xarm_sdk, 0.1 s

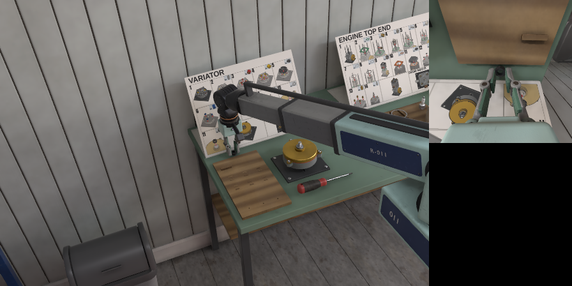R 310 -750 18, 0 0 -100, 100 5 0, 18. Base. Camera 714 546 1120, -20 -76 -62, -94 33 -11
arm.set_servo_cartesian([309.8, -749.9, 18.4, -179.8, 0.1, 93.0])
arm.set_gripper_position(162)
base.move(0.0, 0.0, 0.0)

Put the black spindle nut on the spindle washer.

arm.set_servo_cartesian([276.0, -722.2, 48.5, -179.8, 0.1, 112.2])
arm.set_gripper_position(88)
base.move(-0.1, 0.0, 0.0)
